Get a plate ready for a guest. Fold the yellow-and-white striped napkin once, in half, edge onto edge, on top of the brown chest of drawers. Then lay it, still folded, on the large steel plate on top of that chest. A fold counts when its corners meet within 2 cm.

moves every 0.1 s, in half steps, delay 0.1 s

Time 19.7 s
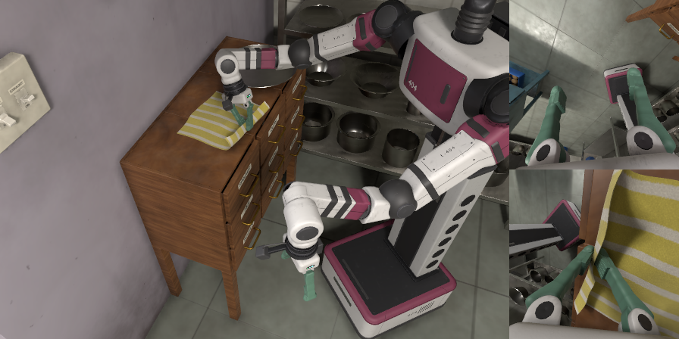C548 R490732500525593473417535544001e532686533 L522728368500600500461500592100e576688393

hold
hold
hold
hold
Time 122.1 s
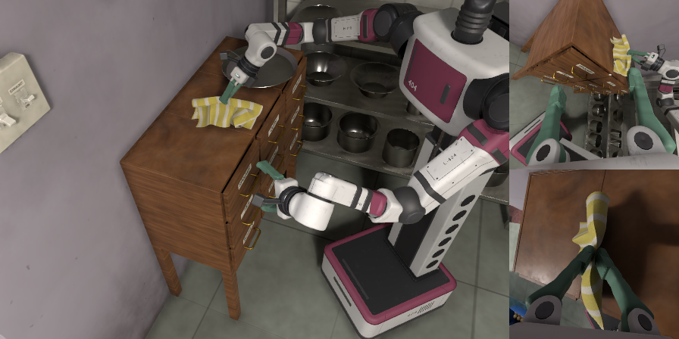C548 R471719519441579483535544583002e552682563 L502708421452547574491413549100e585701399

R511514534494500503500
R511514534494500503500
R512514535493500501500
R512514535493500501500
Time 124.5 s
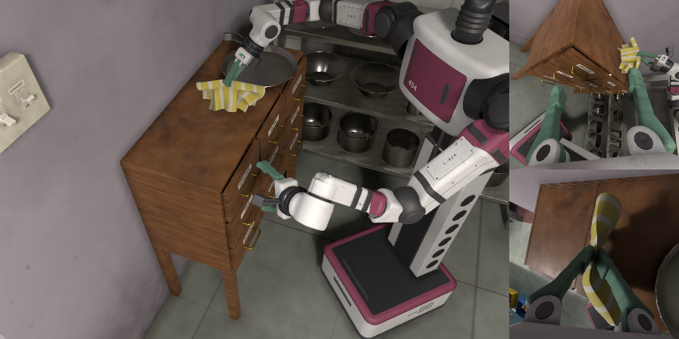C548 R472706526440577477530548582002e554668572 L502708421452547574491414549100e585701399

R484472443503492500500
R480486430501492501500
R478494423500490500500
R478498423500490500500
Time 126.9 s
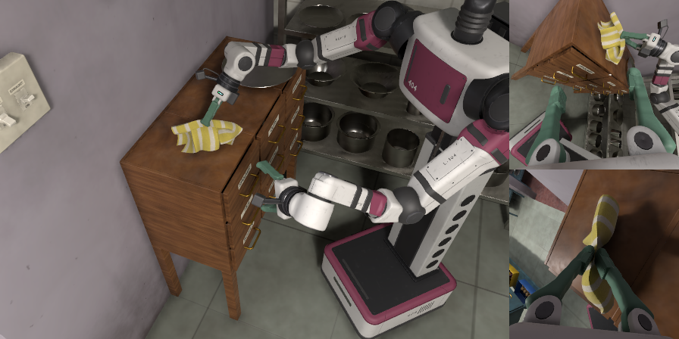C548 R458716490447576463510549586002e538689540 L502708421452547574491413549100e585701399

R498518538496500501500
R498518535496500501500
R500518534496500501500
R498516535494500500500
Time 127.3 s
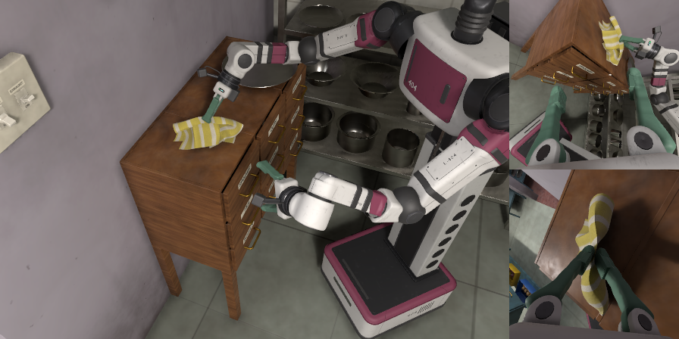C548 R458720497447575460510552585002e540689544 L502708421452547574491413549100e585701399

R500518537494500500500
R500518537496500501500
R500518534494502503500
R498516533493502501500
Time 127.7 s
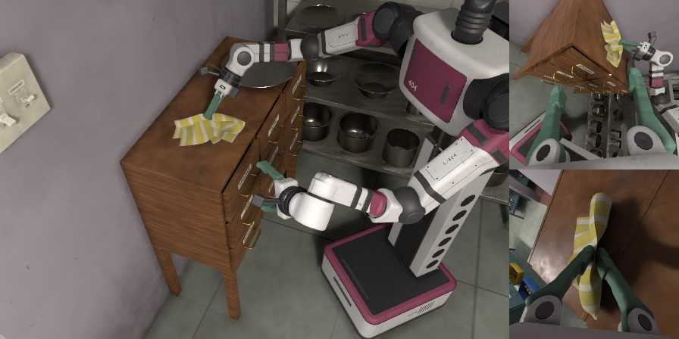C548 R458724505446573458510555583002e543689548 L502708421452547574491413549100e585701399

R500516531493500501500
R500516528493500501500
R500516525490500501500
R500514523490500501500
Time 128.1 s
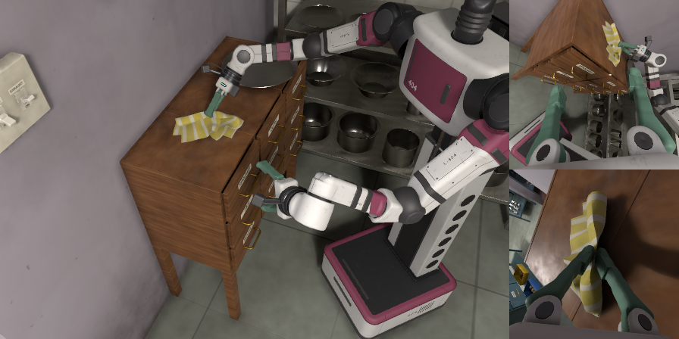C548 R457728512446569452509561578002e545690551 L502708421452547574491413549100e585701399

R500514520493500501500
hold
R499508504
R499504501
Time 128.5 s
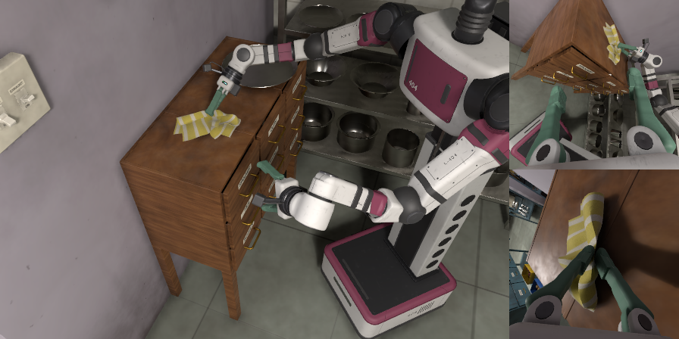C548 R457729515445567450509564576002e546691551 L502708421452547574491413549100e585701399

hold
hold
hold
R501494496504500499500
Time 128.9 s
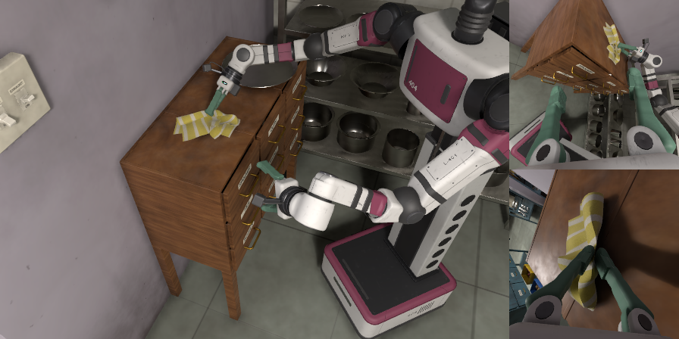C548 R457729515445567450509564576002e546691551 L502708421452547574491413549100e585701399

R500480492509500497500
R500466489513502499500
R502458484516502499500
R502452482516500499500
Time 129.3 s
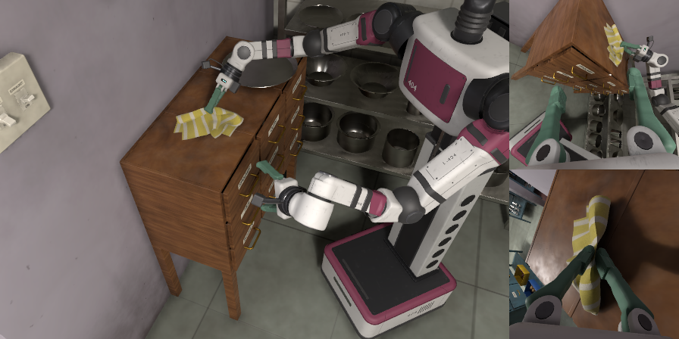C548 R457723513445572457510557581002e545687553 L502708421452547574491414549100e585701399

R502452482516500499500
R502454482517502497500
R500456480517502497500
R500460475516502499500
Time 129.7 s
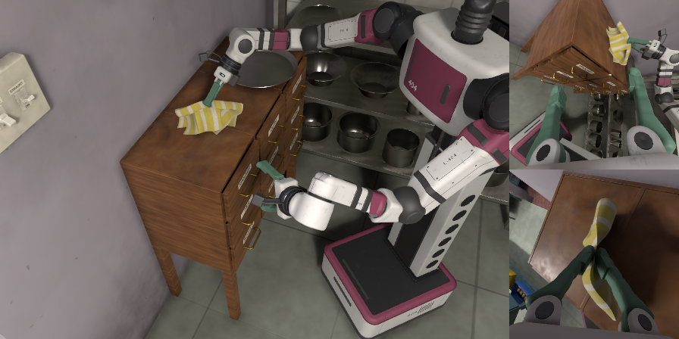C548 R458712508446577467512546588002e541683551 L502708421452547574491414549100e585701399

R499464467516500499500
R498470460516500499500
R498476458513500499500
R498482455511500500500
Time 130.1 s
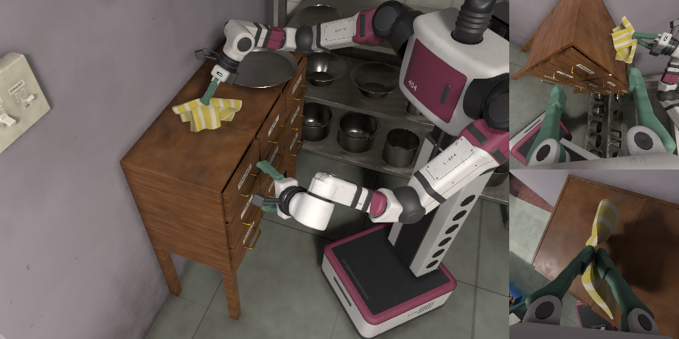C548 R457706501446580475512537592002e536681546 L502708421452547574491414549100e585701399

R496484453513500499500
R496484453511500497500
R496484453510500499500
R496484453511500500500
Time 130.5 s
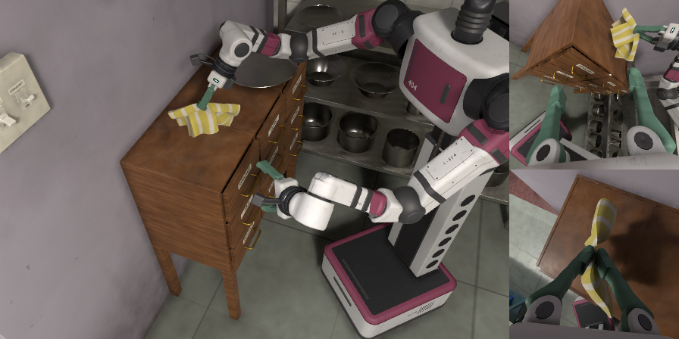C548 R456703491447583482513529595002e531681536 L502708421452547574491414549100e585701399

R498484455511500500500
R498486463510500499500
R499488473508500500500
R500494486
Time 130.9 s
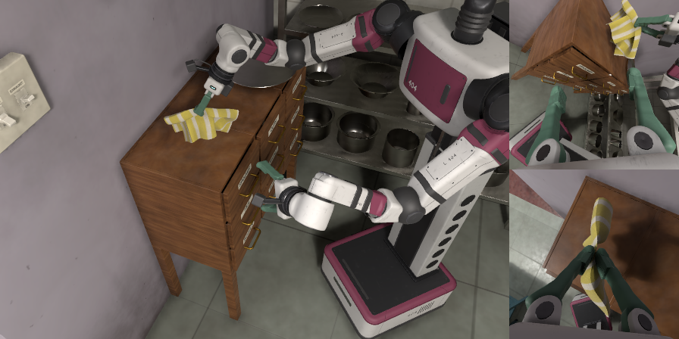C548 R456699482447584489513521597002e526680523 L502708421452547574491413549100e585701399

hold
hold
hold
hold
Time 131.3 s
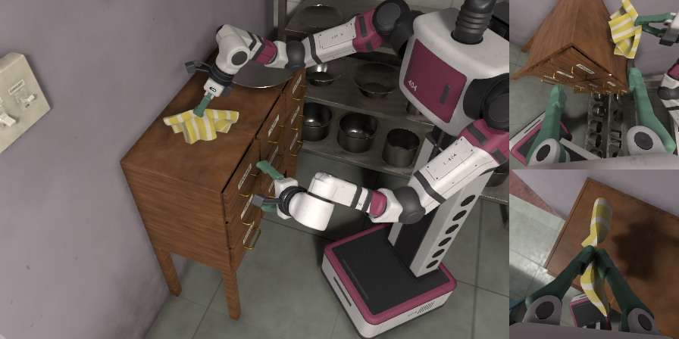C548 R456699481447584489513521597002e526680522 L502708421452547574491414549100e585701399

hold
hold
hold
hold
